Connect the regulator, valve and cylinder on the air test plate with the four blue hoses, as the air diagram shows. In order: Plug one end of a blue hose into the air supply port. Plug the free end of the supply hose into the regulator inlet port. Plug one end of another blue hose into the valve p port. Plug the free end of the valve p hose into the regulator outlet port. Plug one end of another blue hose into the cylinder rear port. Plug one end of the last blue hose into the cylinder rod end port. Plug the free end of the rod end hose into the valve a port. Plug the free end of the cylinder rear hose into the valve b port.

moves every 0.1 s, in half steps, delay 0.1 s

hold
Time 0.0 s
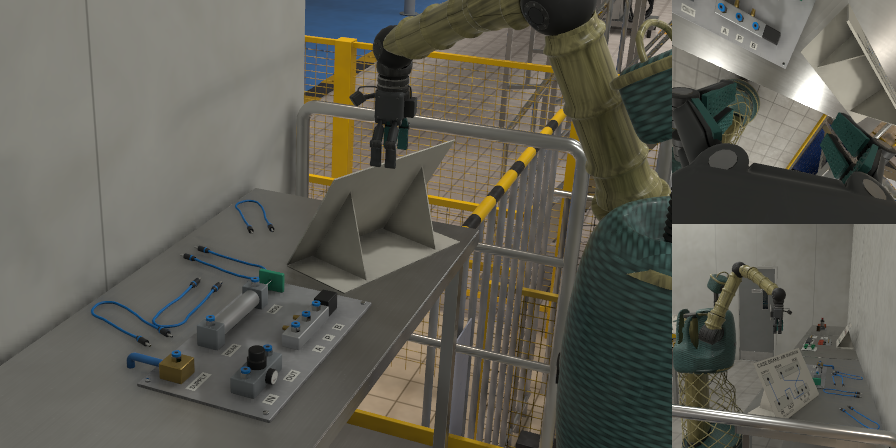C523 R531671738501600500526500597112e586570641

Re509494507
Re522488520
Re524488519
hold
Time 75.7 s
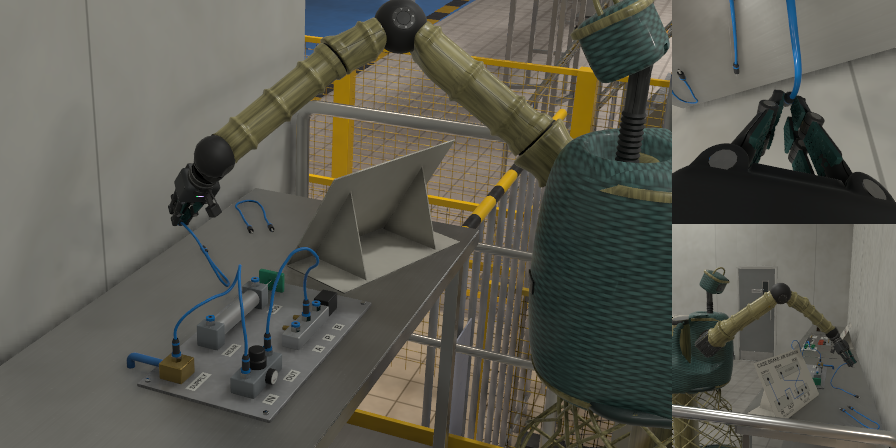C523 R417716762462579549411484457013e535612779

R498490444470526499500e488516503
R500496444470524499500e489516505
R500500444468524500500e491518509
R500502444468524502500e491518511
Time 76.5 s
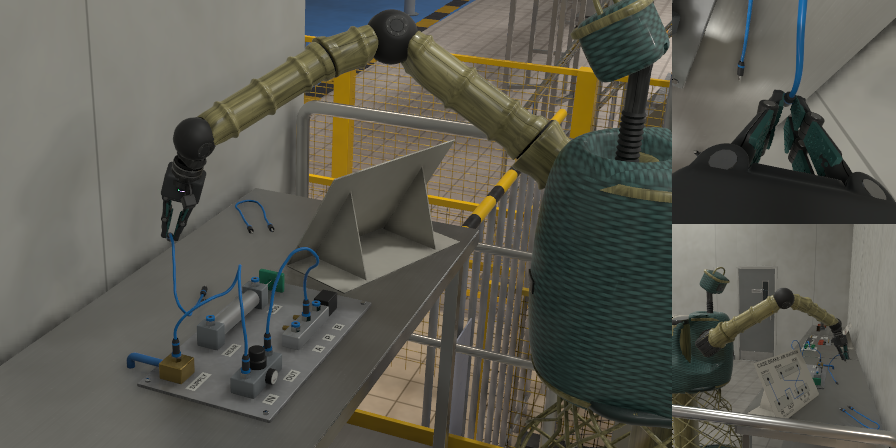C523 R417716738474595519404474502013e531619782

R504514445466522504500
R508516447468522504500e498518522
R510514445468522504500
R514512444466524504500
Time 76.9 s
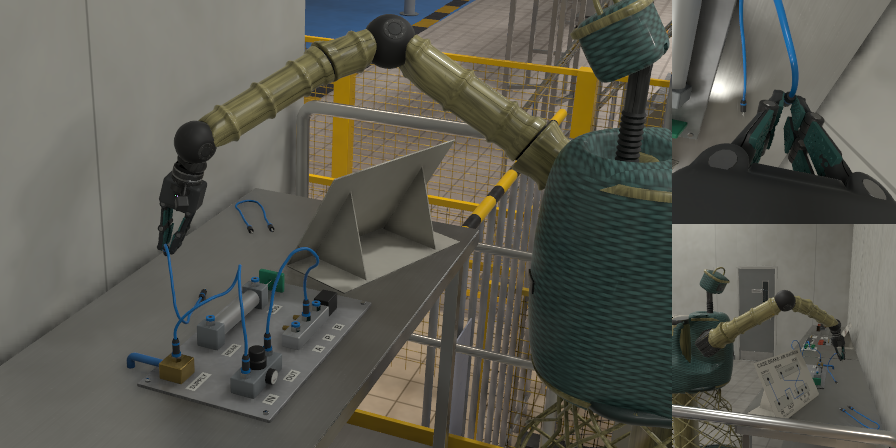C523 R418719727474596500406474524013e530622785

R516510442466524504500
R521510439468524504500
R528510441470524505500e510496515
R538504441470524505500
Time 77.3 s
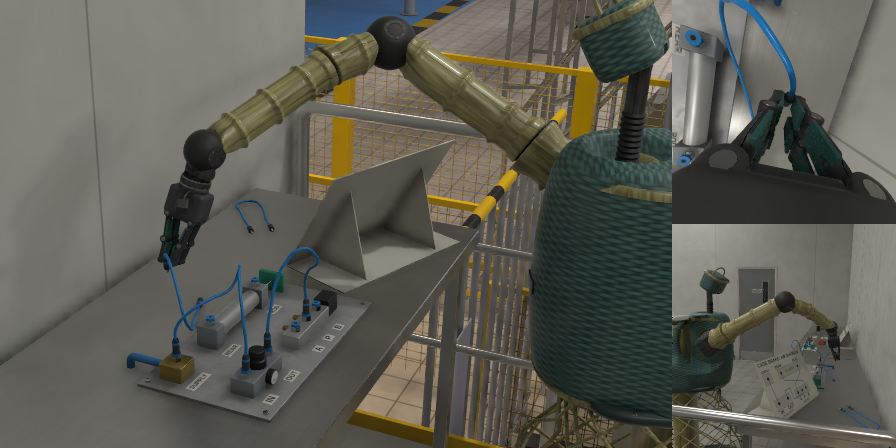C523 R422721714469594483414480546013e531622788

R546500443470524505500
R556494445470526505500
R566492446472528503500
R575494447474528503500
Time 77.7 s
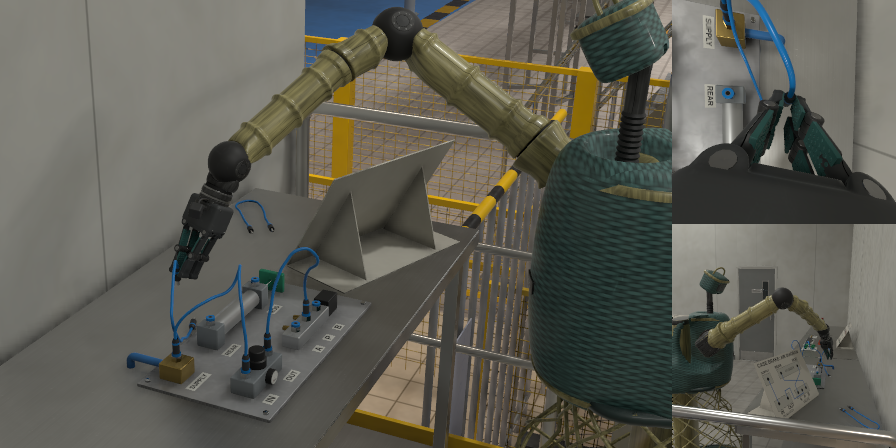C523 R432721702461587470425489566013e537612786

R577502449478526502500
R560518461484520502500
R536530476490512501500
R515526492
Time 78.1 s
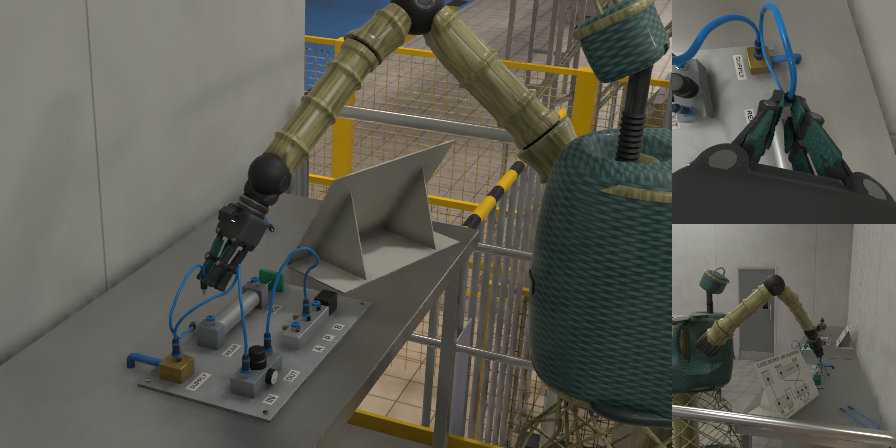C523 R446723692454581465438498578013e544597768

hold
hold
R502498496
hold
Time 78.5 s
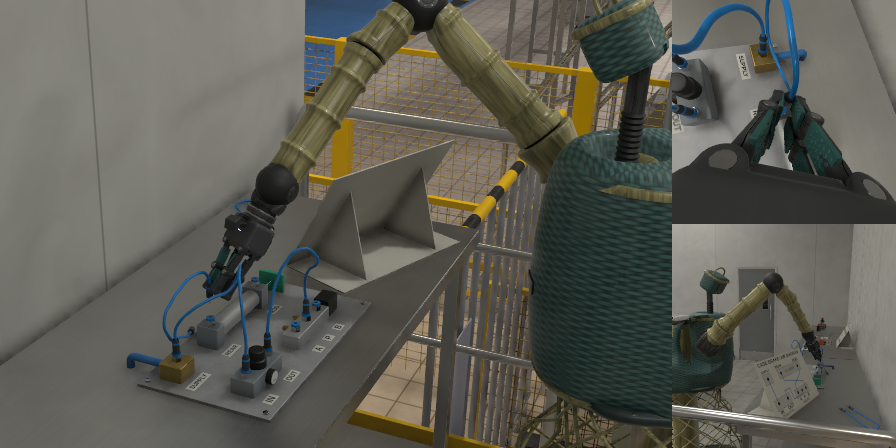C523 R447725693453581465439499579013e544597767

hold
R500502502
R500514504502502498500
R500528504504502496500
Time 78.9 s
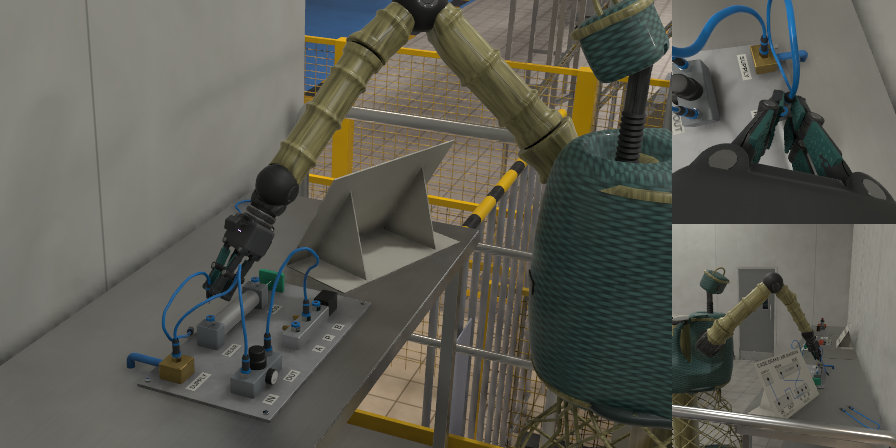C523 R447726692453581465439499579013e543597766

R500532500
R500528500
R502520502
R502516500
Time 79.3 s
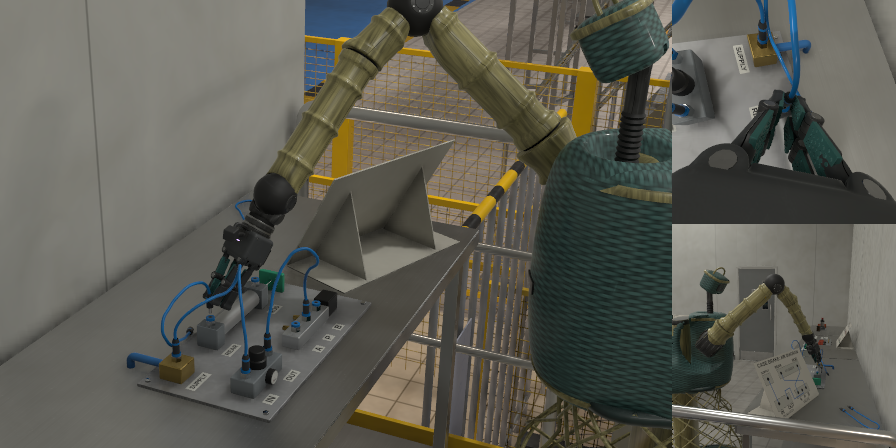C523 R447732693455583466439499580013e541599763

R502512498
R500510498
hold
R502506498
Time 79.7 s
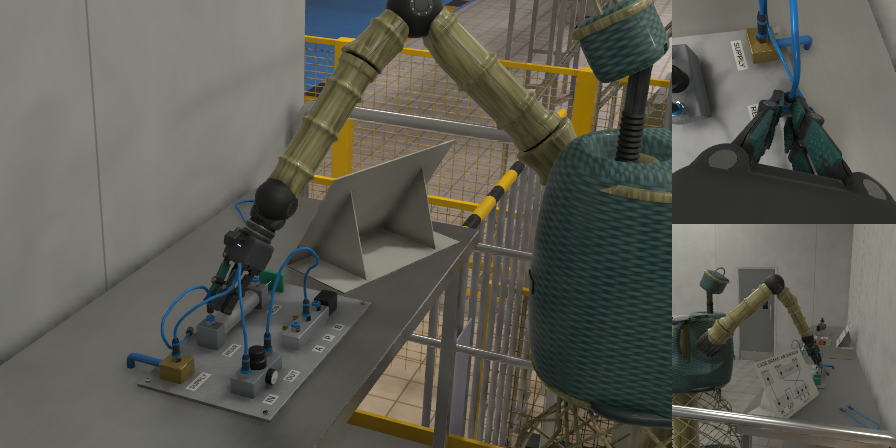C523 R447734693454582467440499580012e541598760

hold
hold
R502508498500500496500
R502512498498500496500
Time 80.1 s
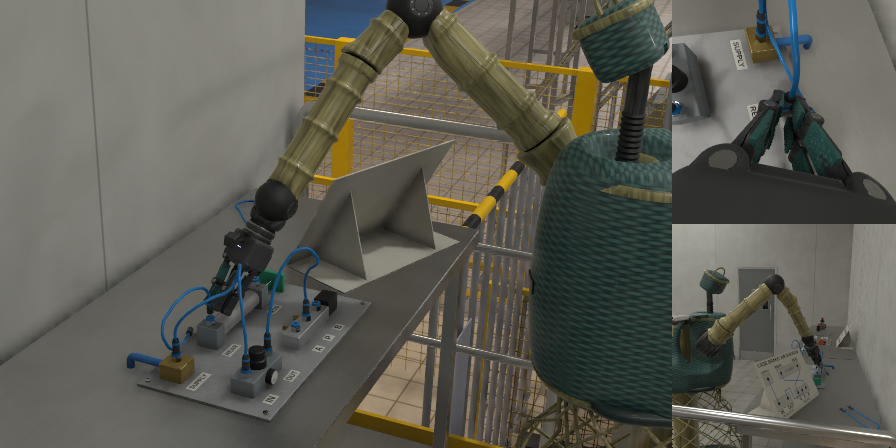C523 R447734693454582467440499580012e540599760

R502518498
R502520498498498496500
R502518498
R502522498
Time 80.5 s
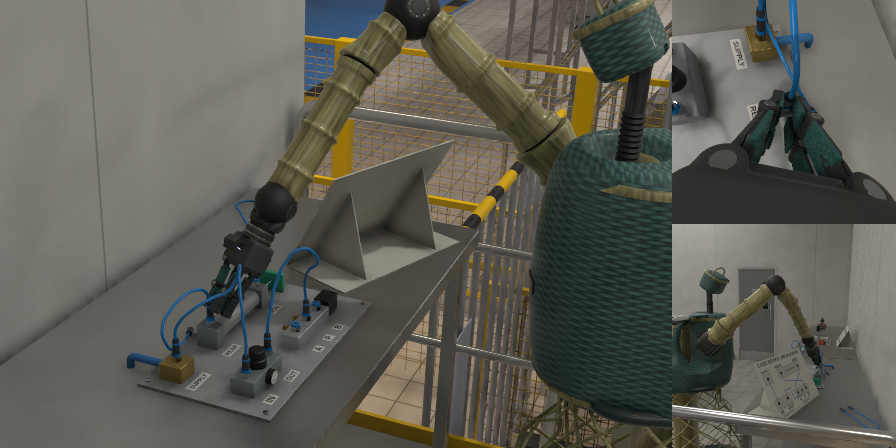C523 R447736693455582465440501580012e539601763

R502526498
R502526496
hold
hold
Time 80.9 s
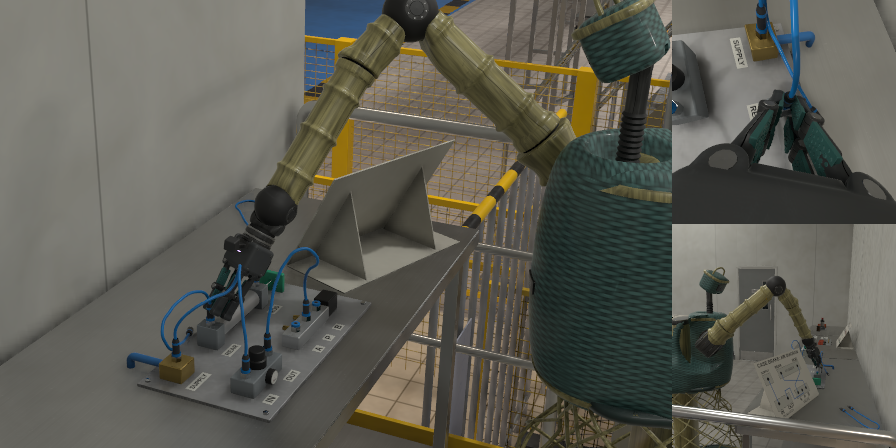C523 R447737693454581464439501580013e539601761

R502518498
R502514498
R502508498
R502504498
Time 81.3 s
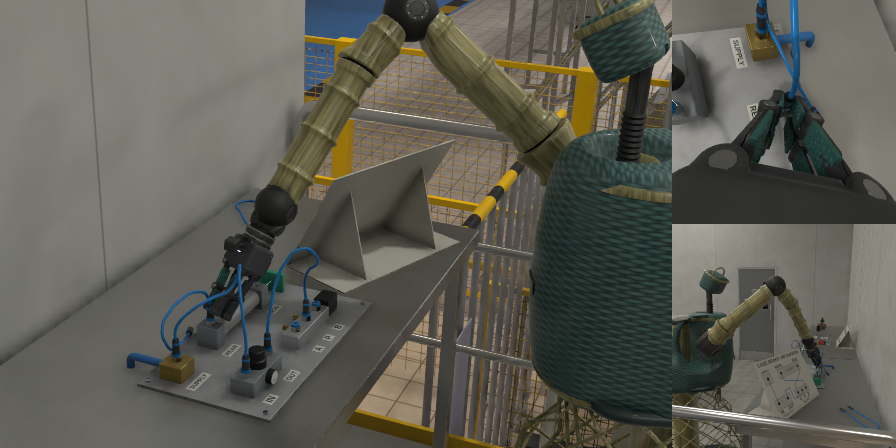C523 R447737693454582464440501580013e539601762

R502500498
hold
hold
R502500498500500498513
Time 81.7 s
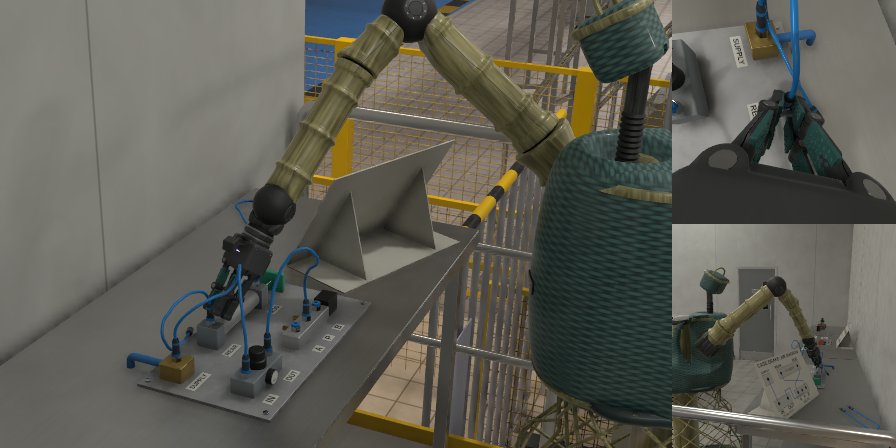C523 R447737693456583465440501580013e538602763

hold
hold
hold
hold
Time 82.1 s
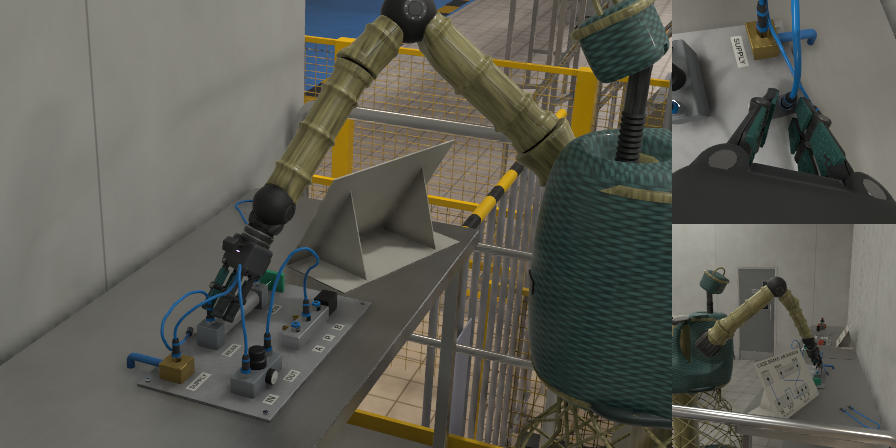C523 R447737693456583465440502580026e538602764

R500498500
hold
hold
R500500498
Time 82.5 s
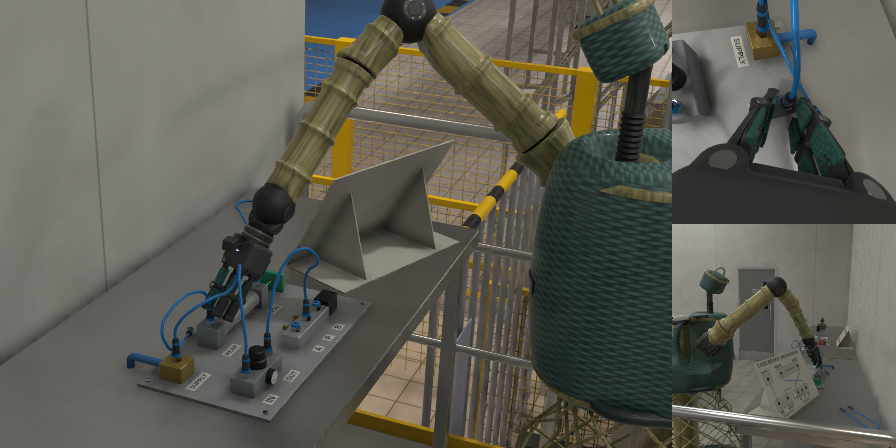C523 R447737693456583465440502580026e538602765

R505490509
R513474529e521488544
R520462550502508498500e536472538
R521464564503522494500e545454503
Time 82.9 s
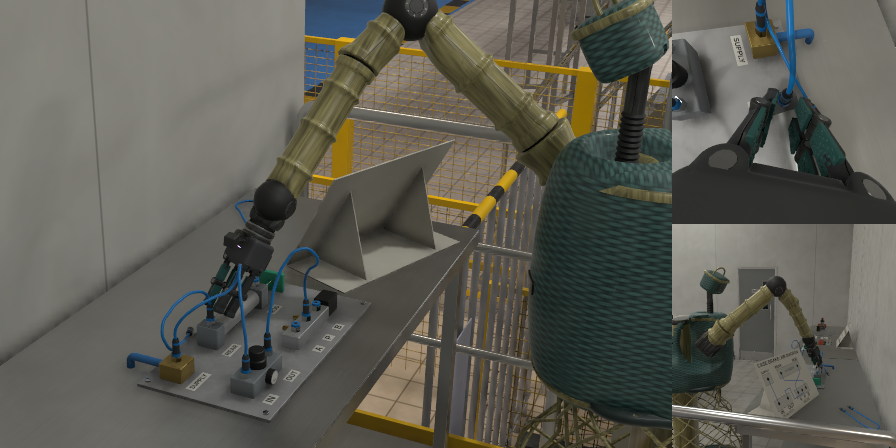C523 R449734697456583465440502580026e543599770

R518470566505532491500e546448477
R513476563507536489500e539456469
R509482563507538487500e529466473
R507486566506538485500e524474479
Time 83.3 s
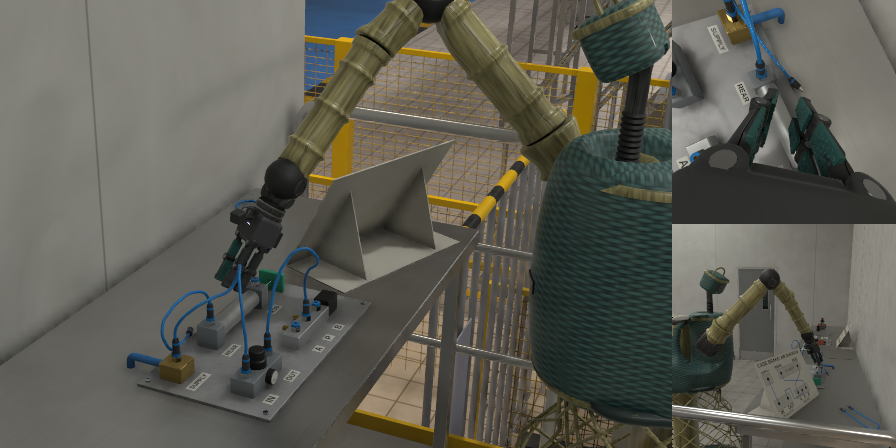C523 R453727711455587479460502592026e551590766

R505488562506538485500e516482484
R504490558504536485500e513488490
R502492552502536486500e507492493
R500492552502536484500
